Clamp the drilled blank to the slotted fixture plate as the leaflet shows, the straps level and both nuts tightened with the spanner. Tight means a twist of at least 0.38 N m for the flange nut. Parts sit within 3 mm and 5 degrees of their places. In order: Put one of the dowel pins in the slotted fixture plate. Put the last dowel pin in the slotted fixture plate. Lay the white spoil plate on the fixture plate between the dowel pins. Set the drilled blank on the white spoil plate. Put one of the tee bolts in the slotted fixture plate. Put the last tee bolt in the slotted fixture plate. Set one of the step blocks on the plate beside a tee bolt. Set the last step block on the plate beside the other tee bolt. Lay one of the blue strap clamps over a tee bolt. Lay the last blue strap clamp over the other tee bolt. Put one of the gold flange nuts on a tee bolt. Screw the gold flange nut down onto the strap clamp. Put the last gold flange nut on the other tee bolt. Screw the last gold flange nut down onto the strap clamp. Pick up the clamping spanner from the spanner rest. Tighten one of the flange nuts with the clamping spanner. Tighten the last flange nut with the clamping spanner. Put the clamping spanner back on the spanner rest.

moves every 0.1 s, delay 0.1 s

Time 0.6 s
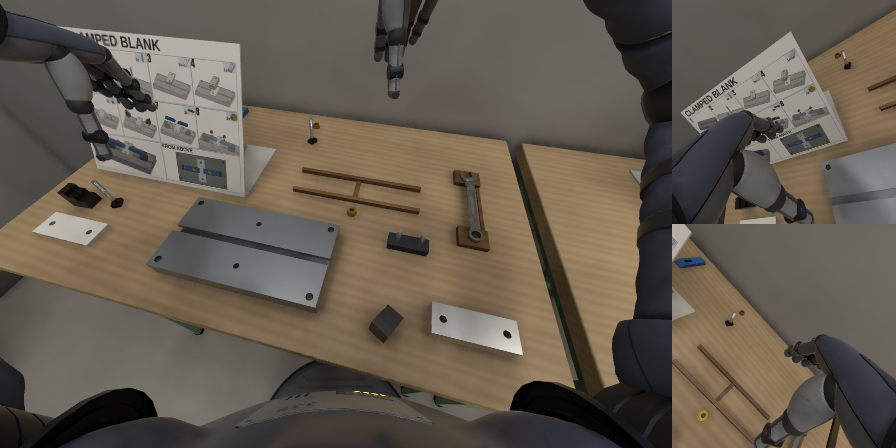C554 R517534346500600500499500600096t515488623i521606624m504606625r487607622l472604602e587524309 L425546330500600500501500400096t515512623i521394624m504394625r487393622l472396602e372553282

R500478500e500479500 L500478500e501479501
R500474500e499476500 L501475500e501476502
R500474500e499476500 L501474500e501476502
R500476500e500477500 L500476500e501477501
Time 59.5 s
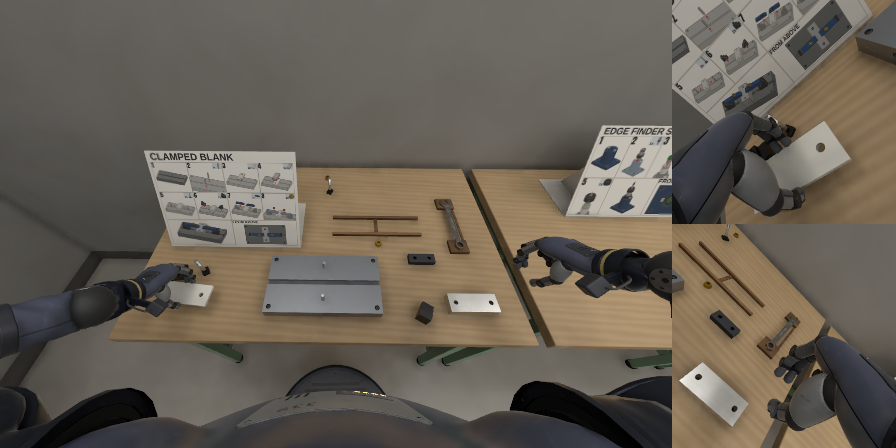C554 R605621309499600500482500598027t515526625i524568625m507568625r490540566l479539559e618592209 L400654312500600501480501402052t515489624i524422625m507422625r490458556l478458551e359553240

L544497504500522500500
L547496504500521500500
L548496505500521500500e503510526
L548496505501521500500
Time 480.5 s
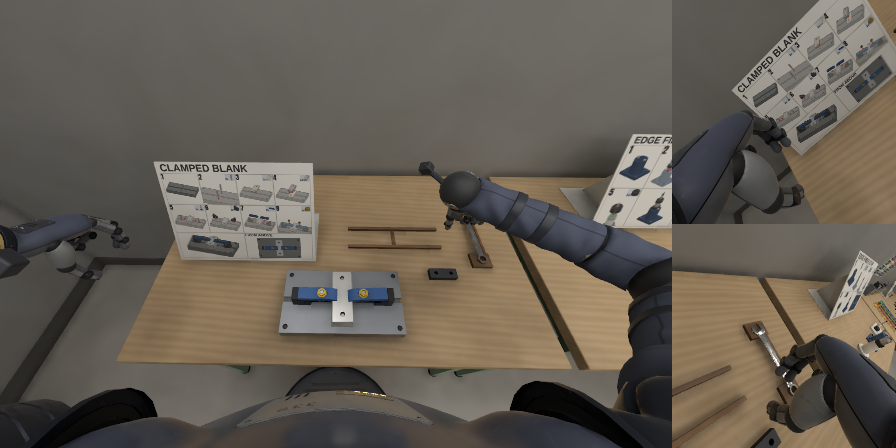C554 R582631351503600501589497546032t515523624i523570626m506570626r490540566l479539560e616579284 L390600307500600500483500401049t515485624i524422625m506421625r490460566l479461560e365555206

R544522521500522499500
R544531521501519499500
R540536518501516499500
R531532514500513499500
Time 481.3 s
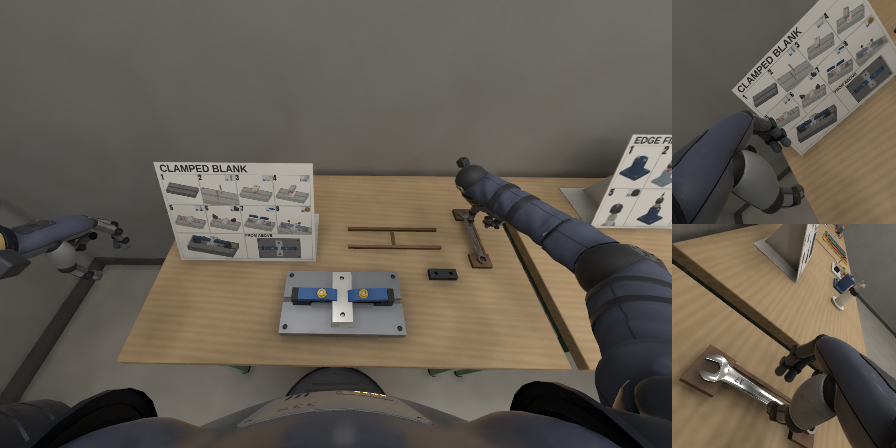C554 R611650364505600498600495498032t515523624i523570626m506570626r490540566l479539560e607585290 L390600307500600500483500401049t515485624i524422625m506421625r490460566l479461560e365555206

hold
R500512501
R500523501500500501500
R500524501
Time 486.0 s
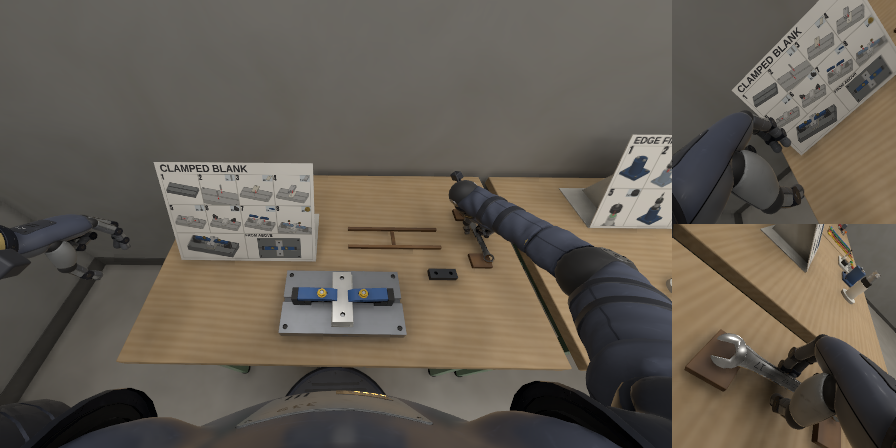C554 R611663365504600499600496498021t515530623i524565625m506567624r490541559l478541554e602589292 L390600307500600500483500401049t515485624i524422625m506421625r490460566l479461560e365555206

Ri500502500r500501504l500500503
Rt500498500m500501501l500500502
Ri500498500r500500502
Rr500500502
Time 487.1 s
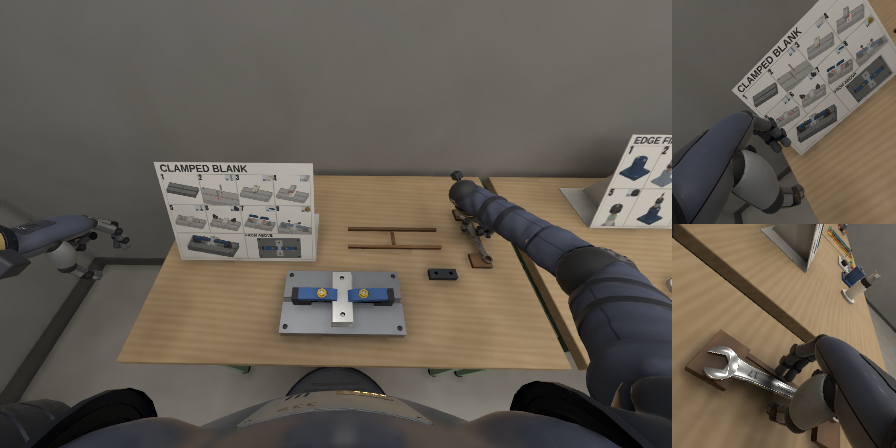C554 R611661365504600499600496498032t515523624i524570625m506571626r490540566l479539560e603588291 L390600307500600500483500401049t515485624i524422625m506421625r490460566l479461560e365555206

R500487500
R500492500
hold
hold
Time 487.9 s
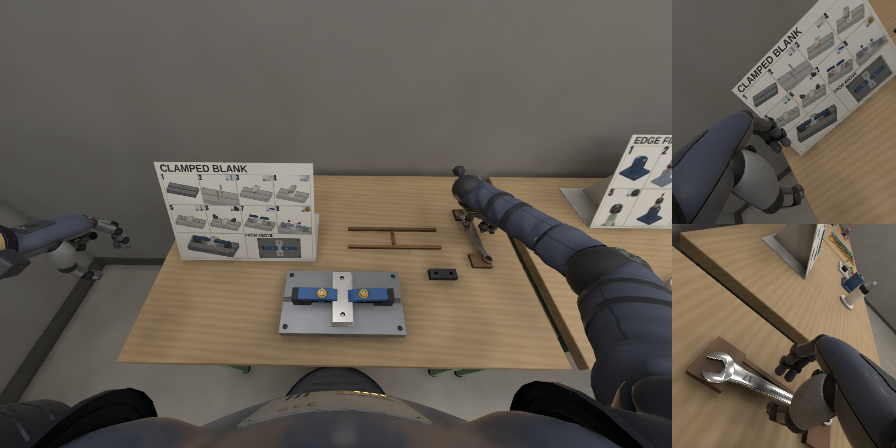C554 R612660365504600499600496505032t515523624i524570625m506571626r490540566l479539560e605588290 L390600307500600500483500401049t515485624i524422625m506421625r490460566l479461560e365555206

R502512500501491500500
R501507500501495500500
R500502500500498500500
hold
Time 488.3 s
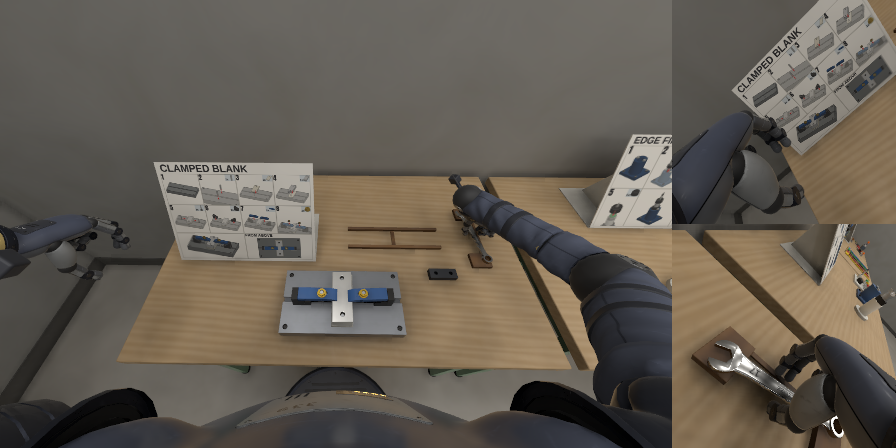C554 R612663365504600500599496514032t515523624i524570625m506571626r490540566l479539560e606589288 L390600307500600500483500401049t515485624i524422625m506421625r490460566l479461560e365555206

hold
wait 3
Rt500505500i500496500m500495500
hold
Ri500496500m500494500
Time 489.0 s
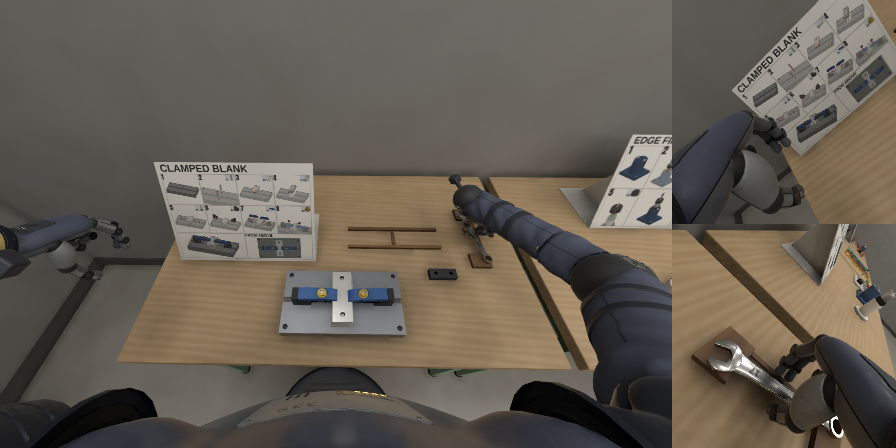C554 R612663365504600499599496514031t515524624i524570625m506570626r490540566l479539560e606589288 L390600307500600500483500401049t515485624i524422625m506421625r490460566l479461560e365555206

Rt500504500i500496500m500494500
Rt500504500i500496500m500494500
Ri500496500m500494499
Rt500499500i500495500m500494500
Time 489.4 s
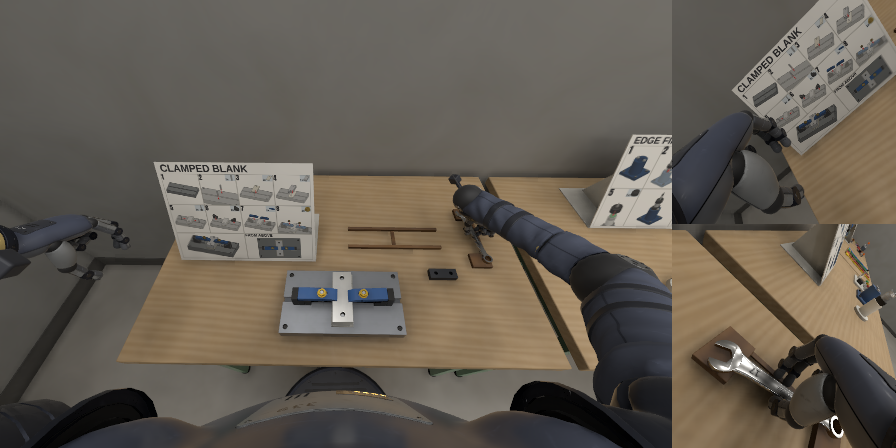C554 R612663365504600500599496514018t515530624i524564625m506562626r490540566l479539560e606589288 L390600307500600500483500401049t515485624i524422625m506421625r490460566l479461560e365555206

Rm500499500
Ri500495500
Ri500495500
Rt500505499i499499499m500496498
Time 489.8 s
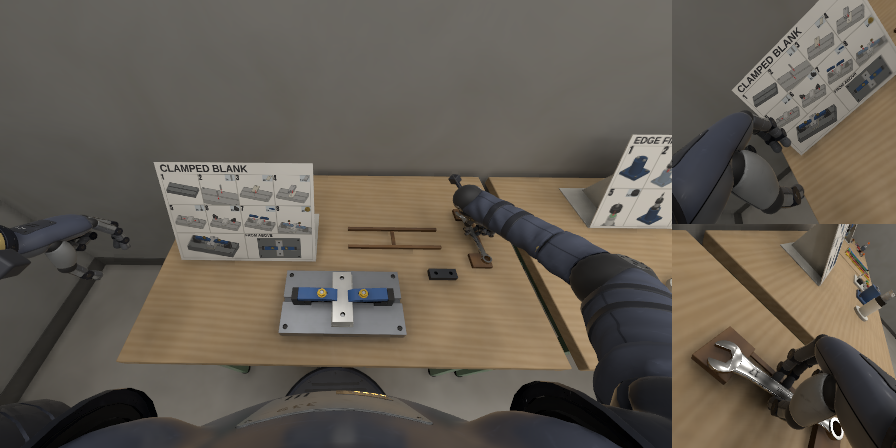C554 R612663365504600500599496514016t515528624i524560626m506560626r490540566l479539560e606589288 L390600307500600500483500401049t515485624i524422625m506421625r490460566l479461560e365555206

Rt500510498i499498499m500494498r500500498l501501498
Rt501513497i499497498m500494498r500500497
Rt501511497l501500497
Ri499495499m500494498r500500497l501500497
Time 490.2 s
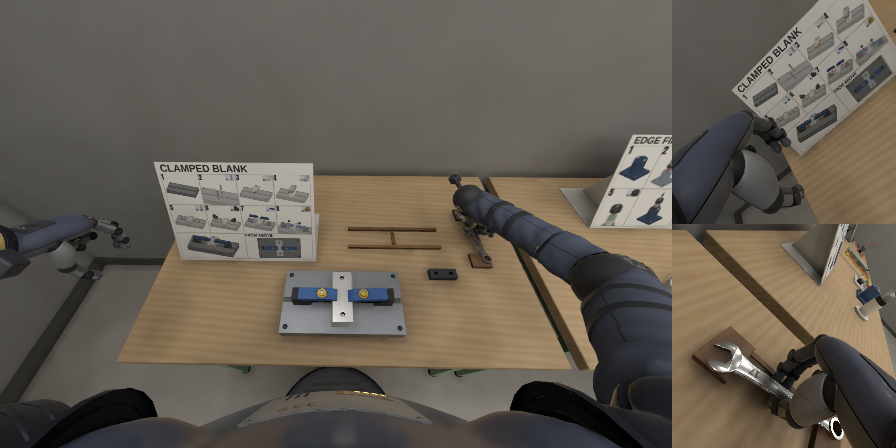C554 R612663365504600499599496514014t515530624i524559625m506558625r490540564l479540558e606589288 L390600307500600500483500401049t515485624i524422625m506421625r490460566l479461560e365555206

Rr500500497
Rr500500497l500500498
Rr500500497l500500498
hold
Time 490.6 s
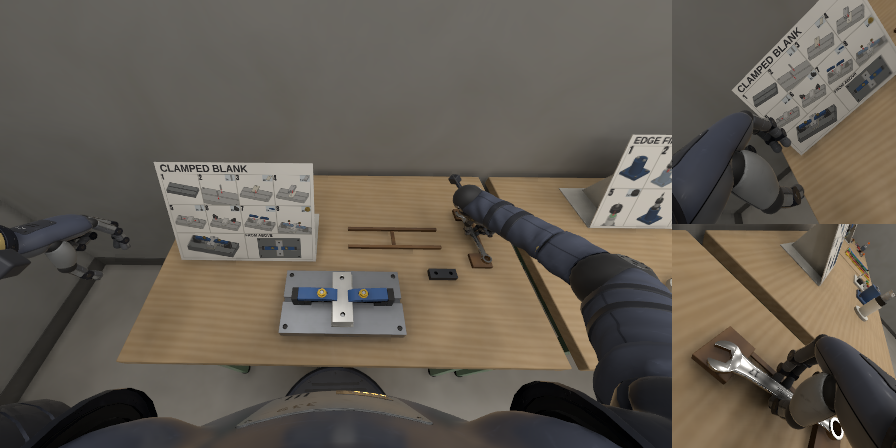C554 R612663365504600499599496514013t515530624i523559626m507558626r490540560l479539554e606589288 L390600307500600500483500401049t515485624i524422625m506421625r490460566l479461560e365555206

Rr500501497l500501498
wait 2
Rt501515496i499494497m499492496r499501499l500501499
Rt501517495i499493497m499491496
Rt501518495i499492497m499490496r500501499l500501499
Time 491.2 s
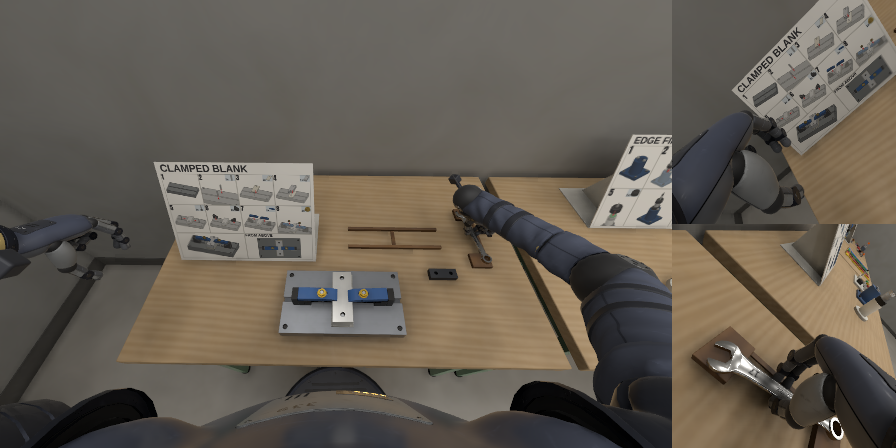C554 R612663365504600499599496514013t515530624i523558625m507557625r490541557l478541552e606589288 L390600307500600500483500401049t515485624i524422625m506421625r490460566l479461560e365555206

Rr500501499l500501499
hold
hold
Rr500501499
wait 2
R500495500
R500489500
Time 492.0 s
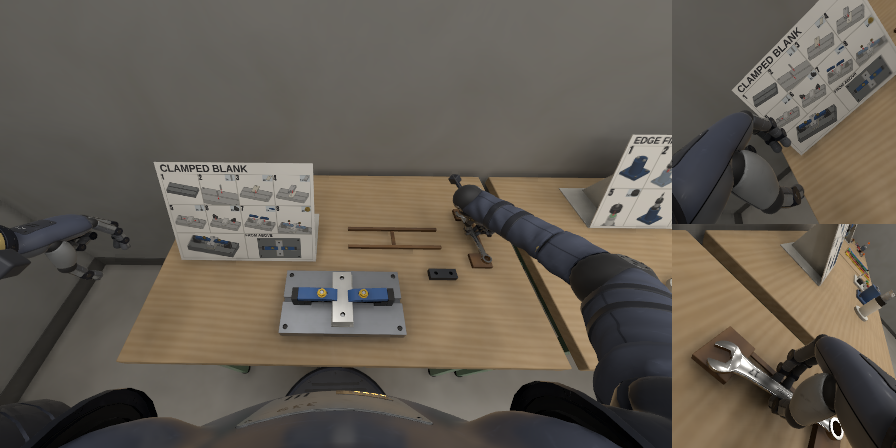C554 R612662365504600499599496514013t515530624i524558625m507557626r490543556l478542551e607589288 L390600307500600500483500401049t515485624i524422625m506421625r490460566l479461560e365555206

R501486500
R500485500
R500481500
R500477500e508488500
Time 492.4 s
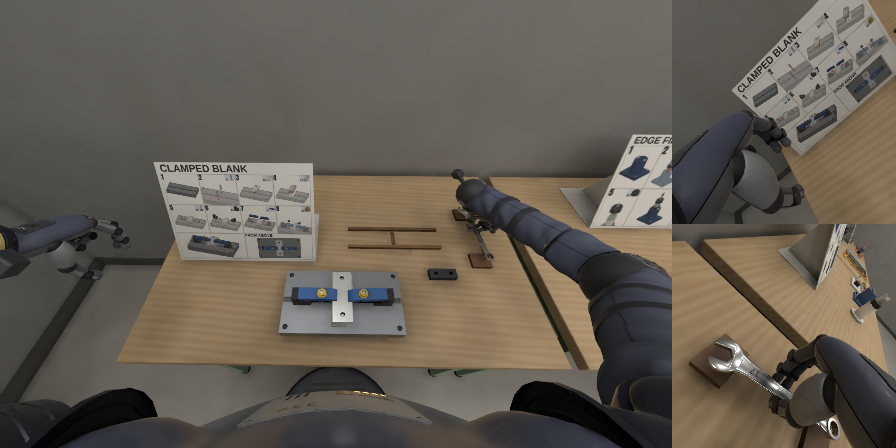C554 R612656365504600500599496514013t515530624i524558625m507557626r490543556l478542551e609586287 L390600307500600500483500401049t515485624i524422625m506421625r490460566l479461560e365555206

R500478500
R500480500
R500489499
R501495500
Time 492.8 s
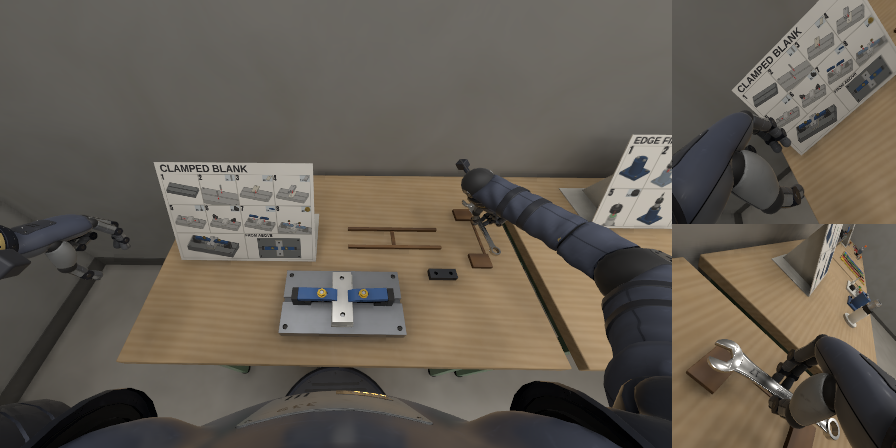C554 R612648365504600500599496514013t515530624i524558625m507557626r490543556l478542551e611583287 L390600307500600500483500401049t515485624i524422625m506421625r490460566l479461560e365555206

R500499500
hold
hold
R500495500e500495500 L500496500e500496500
R500488500e500488500 L500488500e500489500
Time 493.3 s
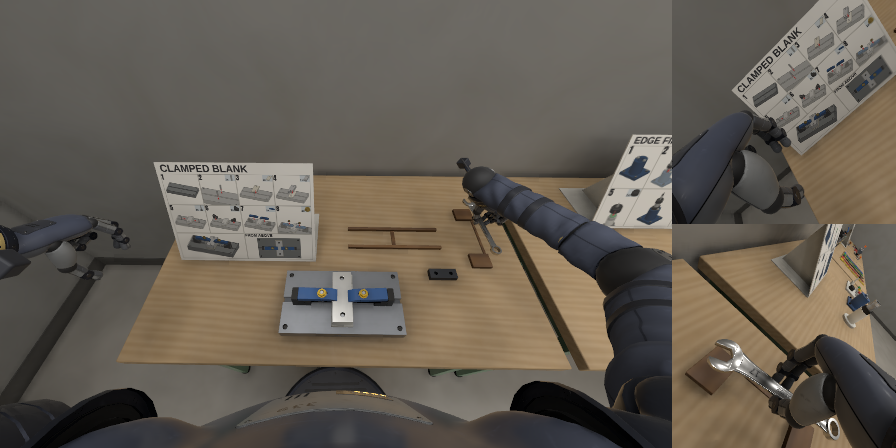C554 R612648365504600499599496514013t515530624i524558625m507557626r490543556l478542551e611583287 L390600307500600500483500401049t515485624i524422625m506421625r490460566l479461560e365555206

R500480500t502518495i499493498m499490495e500481500 L500480499e500481500
R500474499e501477500 L500475499e500478500
R500472499e502475500 L500473499e500477500
R500475500e501477500 L500475500e500478500
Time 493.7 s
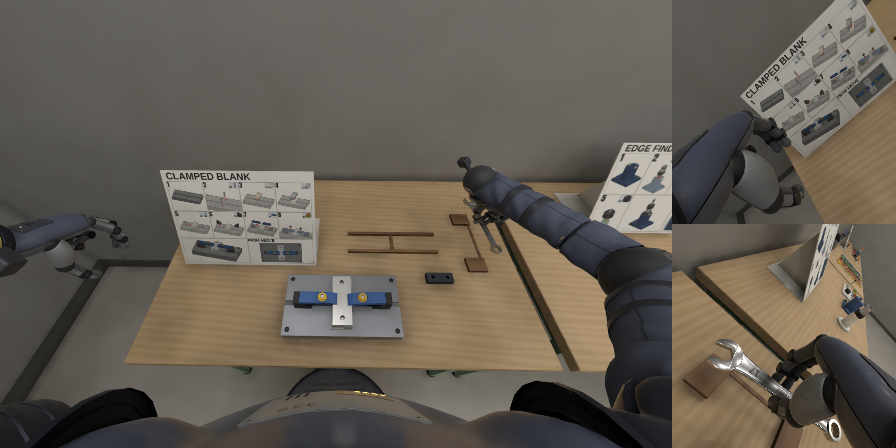C554 R612646365504600500599496514013t516530625i524559626m506557626r490543556l478542551e612582287 L390599307500600500483500401049t515485624i524422625m506421625r490460566l479461560e365555206

R500478500e500479500 L500479500e500479500
R500479500e500479500 L500480500e500479500
R500480500e500480500 L500480500e500479500
R500482500e499481500 L500482500e500480500
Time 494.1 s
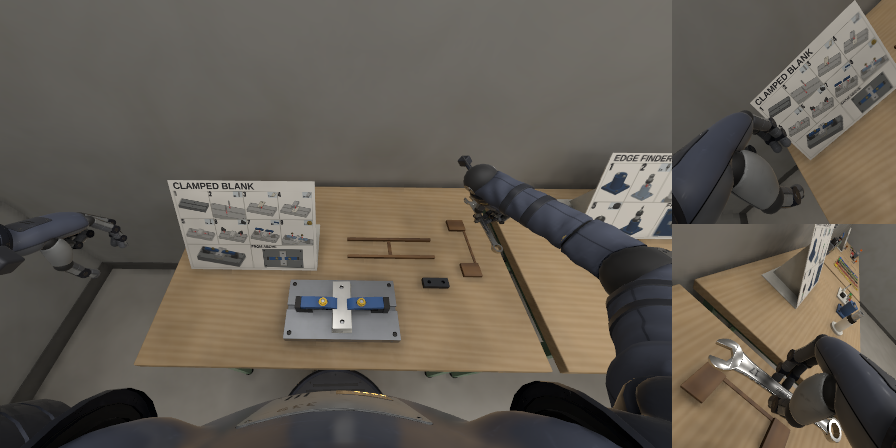C554 R612646365504600499599496514013t516530625i524559626m506557626r490543556l478542551e612583287 L390599307500600500483500401049t515485624i524422625m506421625r490460566l479461560e365556206

R500488500e498484501 L500488499e500482500
hold
hold
hold
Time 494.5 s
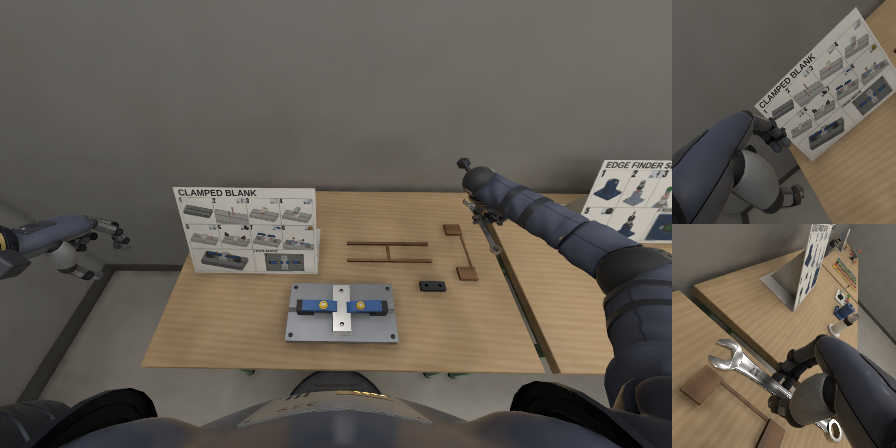C554 R612648365504600499599496514013t516530625i524559626m506557626r490543556l478542551e611582287 L390600307500600500483500401049t515485624i524422625m506421625r490460566l479461560e365554206

hold
hold
B497500500
Rt500517494 B486500500
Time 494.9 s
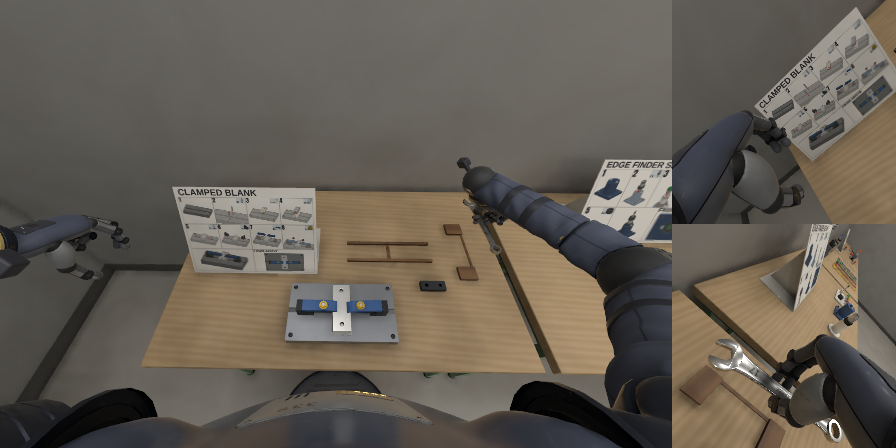C554 R612648365504600499599496514013t516530625i524559626m506557626r490543556l478542551e611582287 L390600307500600500483500401049t515485624i524422625m506421625r490460566l479461560e365554205

B471500500
B461500501
B462500501
B473500501
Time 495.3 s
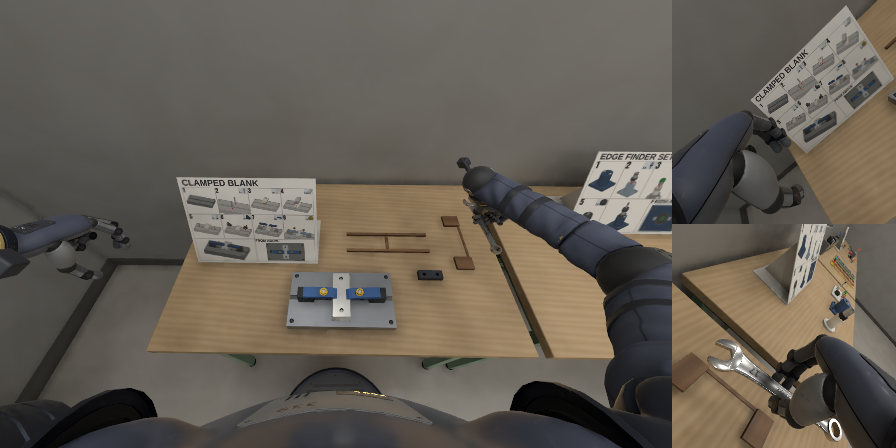C554 R612647365504600500599496514013t516530624i524559625m506557626r490543556l478542551e611582288 L390600307500600500483500401049t515485624i524422625m506421625r490460566l479461560e365554207

B488500503
R499505509 B498500514
B502500531
R498501505 B502500548
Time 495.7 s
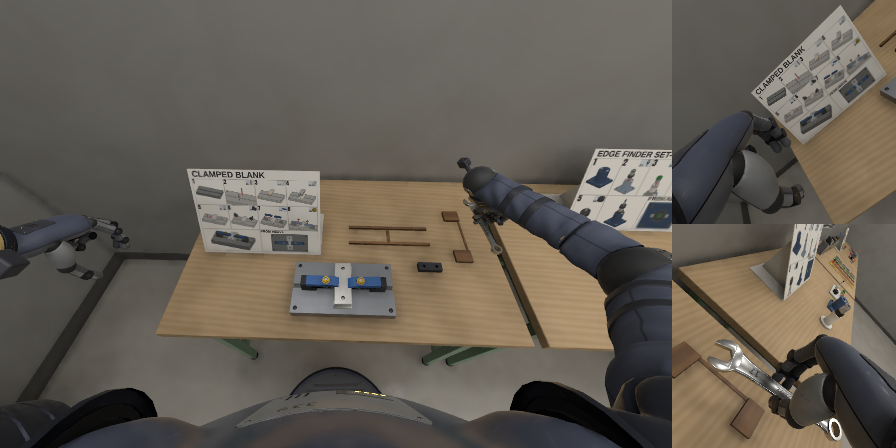C554 R612648364504600499599496514013t515530624i524559625m506557626r490543556l478542551e611582286 L390600306500600500483500401049t515485624i524422625m506421625r490460566l479461560e364554204

R497496497 L497499494 B500500558
R496494494 B499500561
L497499494 B499500556
B500500544
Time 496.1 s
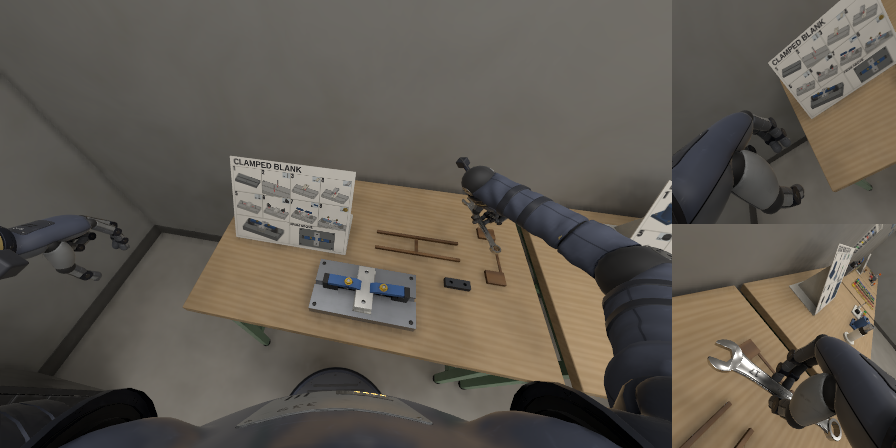C554 R612647366505600500599496514013t515530624i524558625m506557626r490543556l478542551e612582289 L390600307501600501483501401049t515485624i524422625m506421625r490460566l479461560e366555207

R504503503 L503500505 B501500525
L504500504
R503500498 L503499502
R501498497 L501499498
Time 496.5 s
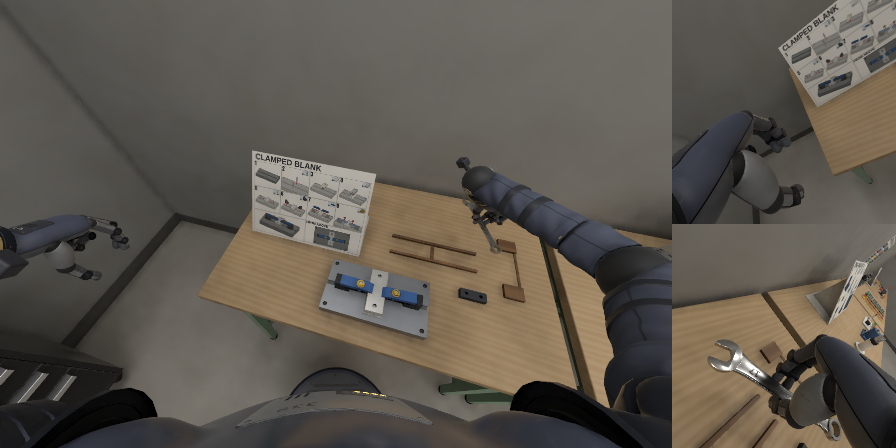C554 R612648365504600499599496514013t515530624i524558625m506557626r490543556l478542551e611582286 L390600307500600500483500401049t515485624i524422625m506421625r490460566l479461560e365554205

hold
Rt501517495m499489494
hold
hold
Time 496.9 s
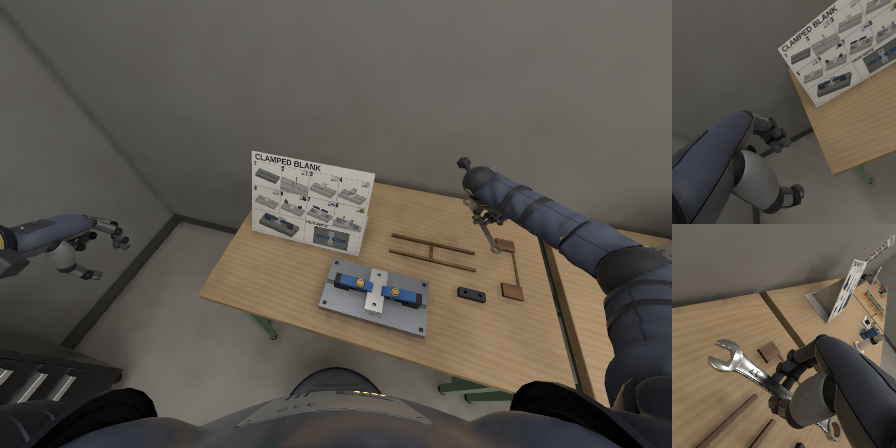C554 R612648365504600500599496514013t516530624i524558625m506557625r490543556l478542551e612582287 L390600307500600500483500401049t515485624i524422625m506421625r490460566l479461560e365554206

hold
hold
hold
R494500496500493500500
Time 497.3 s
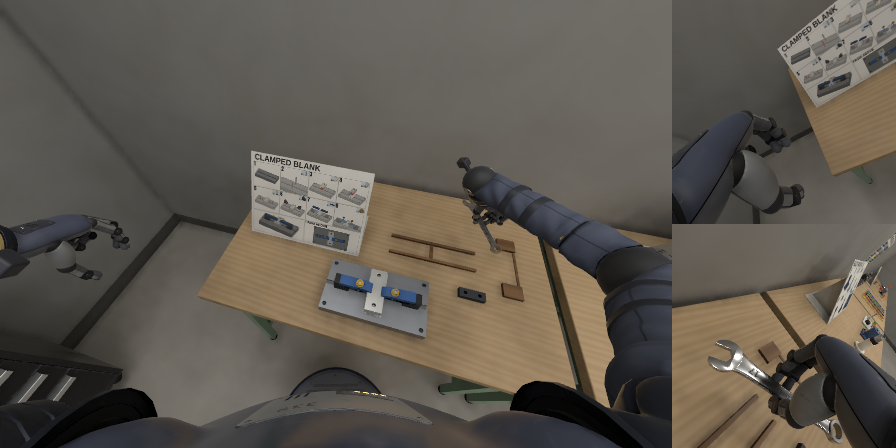C554 R612648365504600499599496514013t516530624i524558625m506557625r490543556l478542551e611582287 L390600307500600500483500401049t515485624i524422625m506421625r490460566l479461560e365554206

R488503494500486500500
R484505492499481499500
R482505490499478499500
R480505490499476500500
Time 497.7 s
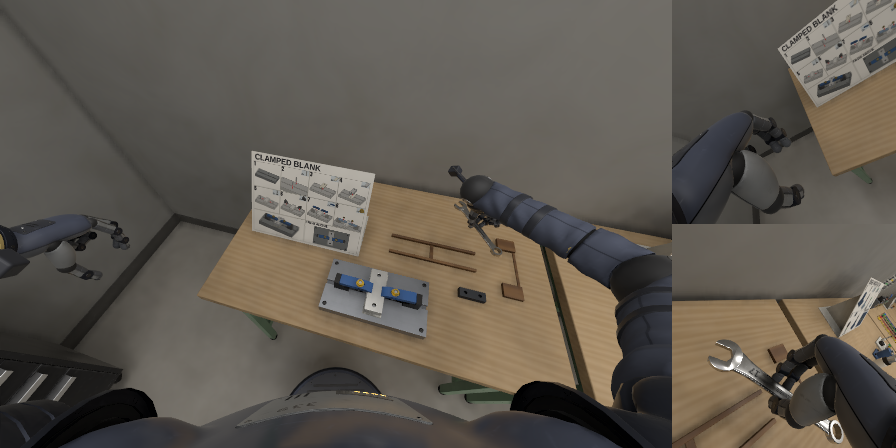C554 R606649362506600500592495539013t516530624i524558625m506557625r490543556l478542551e616582282 L390600307500600500483500401049t515485624i524422625m506421625r490460566l479461560e365554206

R480504490499476500500
R480505490500476500500
R480505490500476500500
R481505490499476500500e510492489
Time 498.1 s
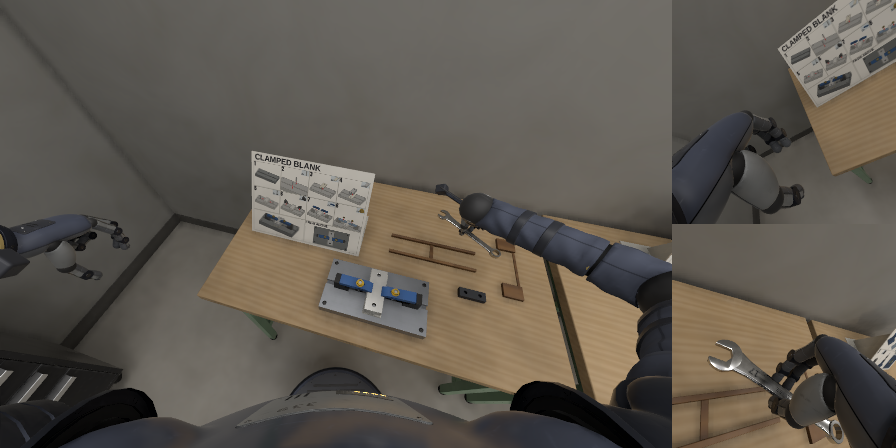C554 R597652358506600501572495569013t516530624i524558625m506557625r490543556l478542551e620581276 L390600307500600500483500401049t515485624i524422625m506421625r490460566l479461560e365554206

R481504490499476500500e509491491
R481504490500476500500m500491495
R480505490499477500500
R481505490499477500500
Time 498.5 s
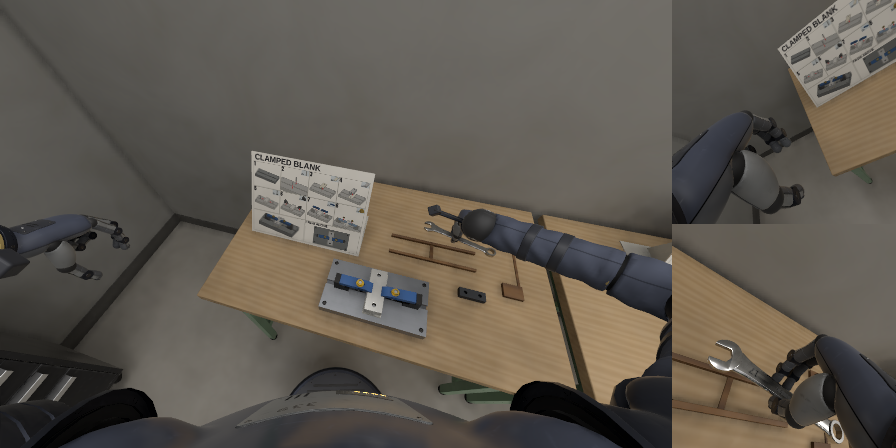C554 R590654354506600502547495588013t516530624i524558625m506557625r490543556l478542551e623578273 L390600307500600500483500401049t515485624i524422625m506421625r490460566l479461560e365554206

R480505490500476500500
R481505489500476499500
R480505490500476499500
R480505490500476500500
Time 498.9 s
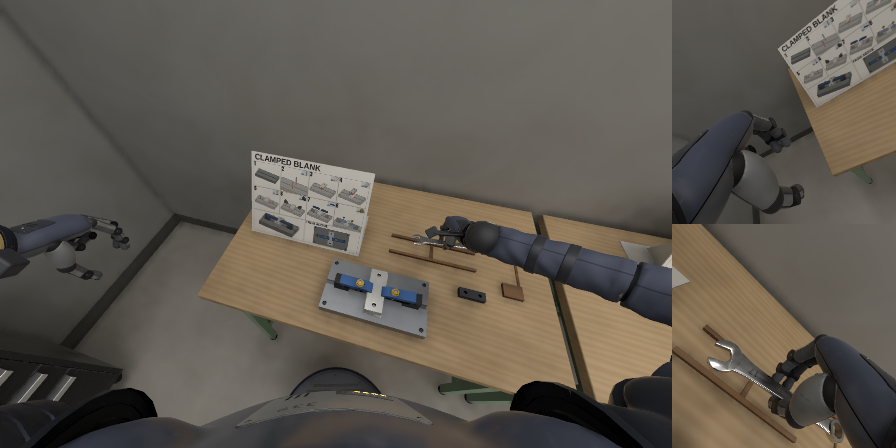C554 R581656350507600504513496599013t516530624i524558625m506557625r490543556l478542551e625577269 L390600307500600500483500401049t515485624i524422625m506421625r490460566l479461560e365554206

R481505490500476500500
R481505490501476500500
R480505490501476500500e501494503
R480505490500477499500
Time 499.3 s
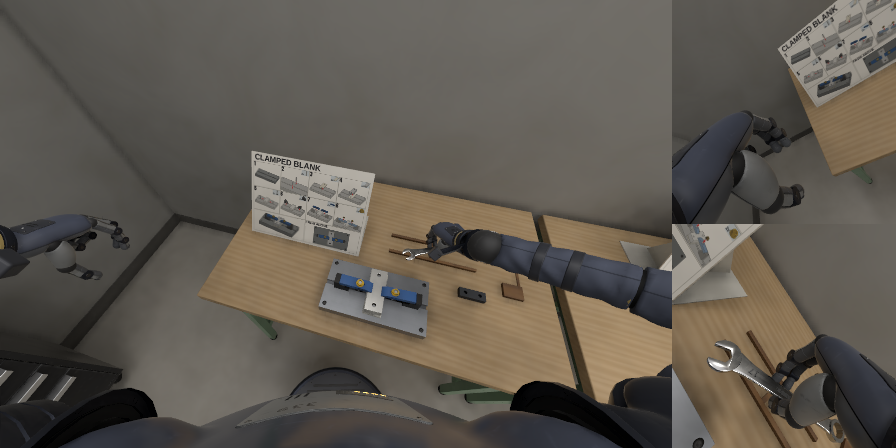C554 R573659346506600507477495597013t516530624i524558625m506557625r490543556l478542551e626575268 L390600307500600500483500401049t515485624i524422625m506421625r490460566l479461560e365554206

R481504491500477499500
R481505490500476500500
R481505490500477500500
R483504491500479499500
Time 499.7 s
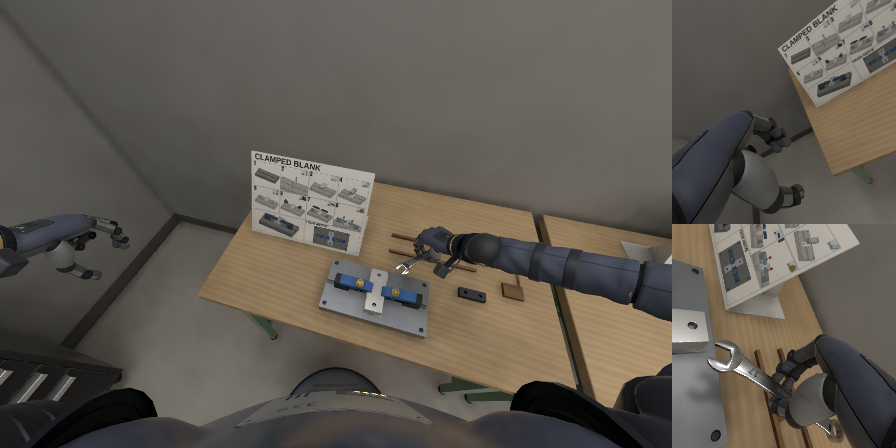C554 R564661342504600508444495583013t516530624i524558625m506557625r490543556l478542551e626573270 L390600307500600500483500401049t515485624i524422625m506421625r490460566l479461560e365554206

R485503492500482499500
R489503494500486500500
R492502496500490500500t500518495m500491496
hold
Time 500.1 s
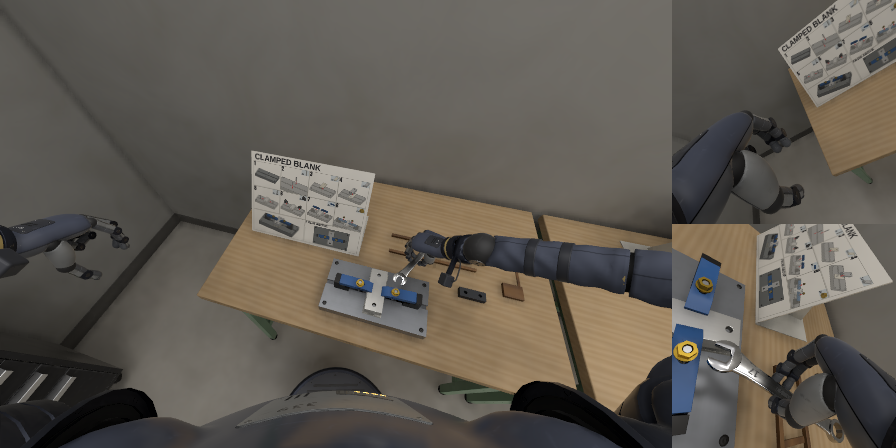C554 R558662339503599510425496566013t516530624i524558625m506557625r490543556l478542551e624569276 L390600307500600500483500401049t515485624i524422625m506421625r490460566l479461560e365554206

hold
hold
R500505498498500502500
R500510497497501504500
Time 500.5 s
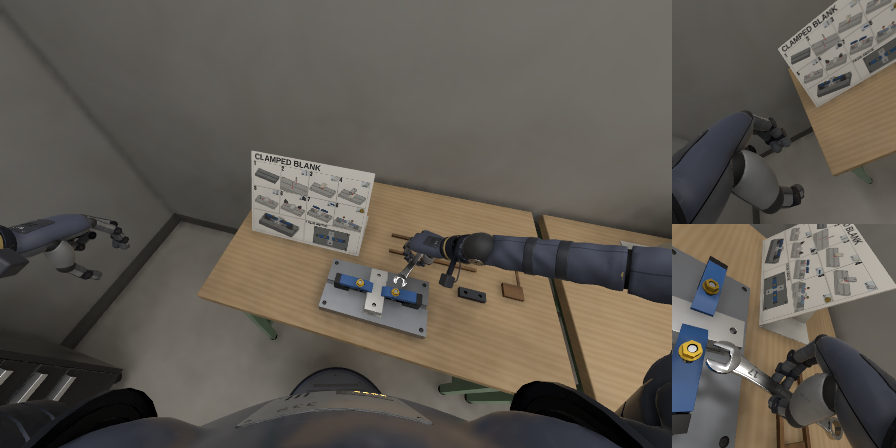C554 R558663339503600510424496565013t515530625i524558625m507557625r490543556l478542551e624569277 L390600307500600500483500401049t515485624i524422625m506421625r490460566l479461560e365554206

R499509496
R498504494
R497501493
R496500492
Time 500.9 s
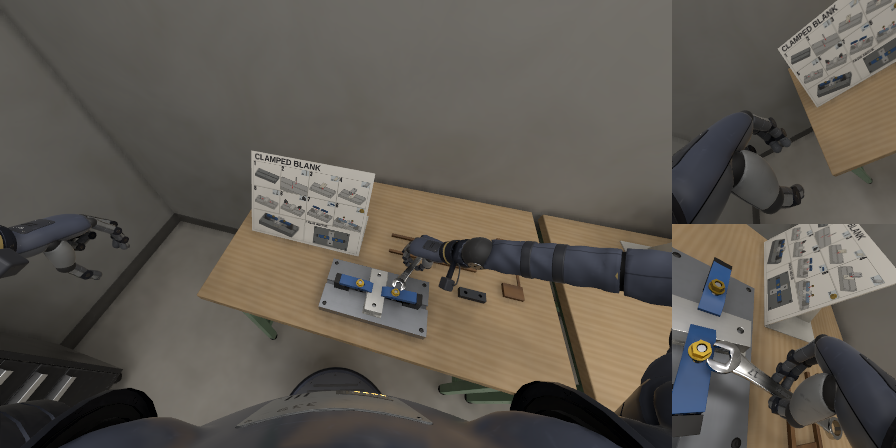C554 R557666336500600507425495566013t515530625i524558625m507557625r490543556l478542551e624570277 L390600307500600500483500401049t515485624i524422625m506421625r490460566l479461560e365554206

R496500492
R497500493
R497500494
R497500493
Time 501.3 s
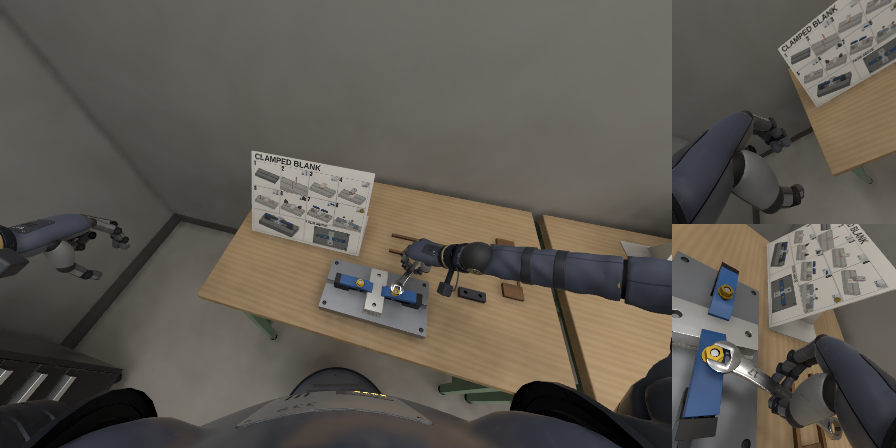C554 R555666333500600507425495566013t515530625i524558625m507557625r490543556l478542551e624572274 L390600307500600500483500401049t515485624i524422625m506421625r490460566l479461560e365554206

hold
R499500498
hold
hold
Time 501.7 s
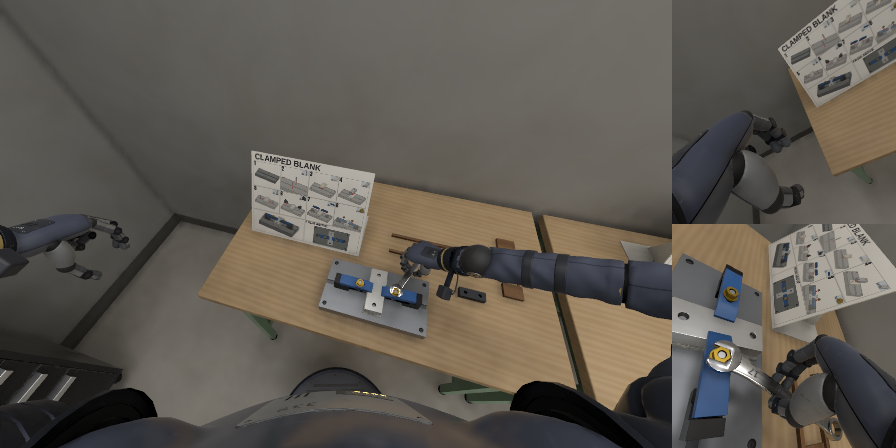C554 R555666332500600507425495566013t515530625i524558625m507557625r490543556l478542551e625573274 L390600307500600500483500401049t515485624i524422625m506421625r490460566l479461560e365554206

R501499498500503501500
R503499496500506501500
R506500493500510500500
R507500491501513500500
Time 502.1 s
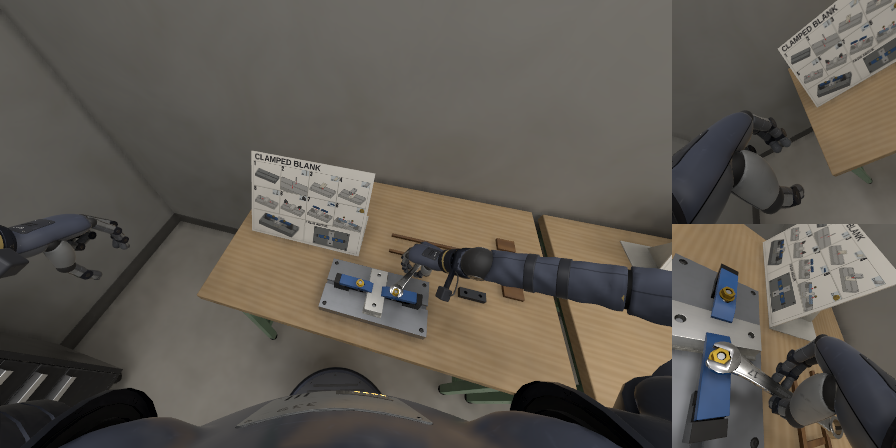C554 R556666331499600507431494572013t515530625i524558626m507558625r490543556l478542551e626575269 L390600307500600500483500401049t515485624i524422625m506421625r490460566l479461560e365554206

R508500490501515500500t502517495m498489495
R508500489500516500500
R507500489500516500500
R506500489500516500500
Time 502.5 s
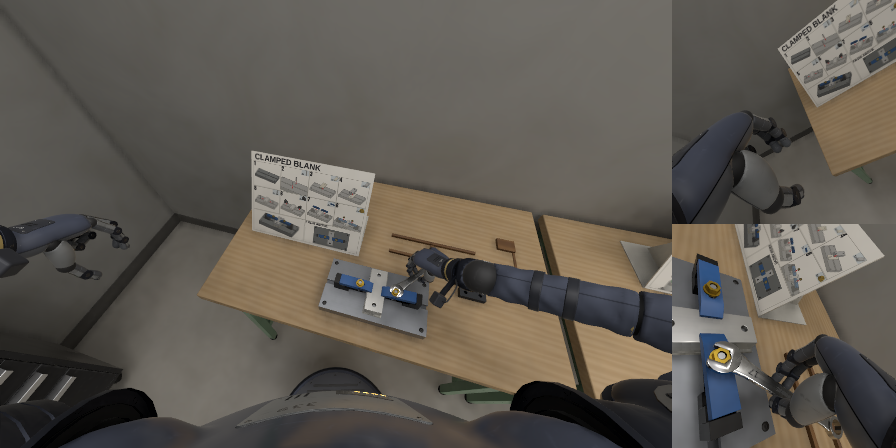C554 R559666328501600508447494584013t515530625i524559626m506558626r490543556l478542551e627579262 L390600307500600500483500401049t515485624i524422625m506421625r490460566l479461560e365554206

R506500489500516500500
R505500488500516500500
R505500488500515500500
R504500487501515500500
